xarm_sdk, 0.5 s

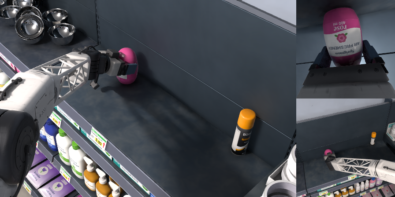R 769 484 91, 90 0 -43, 0 100 0, 83. Camera 43 -407 956, 51 54 -67, 74 -68 2
arm.set_servo_cartesian([768.6, 484.4, 90.6, 179.9, 64.7, 179.9])
arm.set_gripper_position(749)

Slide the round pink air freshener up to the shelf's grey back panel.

arm.set_servo_cartesian([790.5, 360.5, 91.4, 179.8, 64.9, 179.8])
arm.set_gripper_position(695)
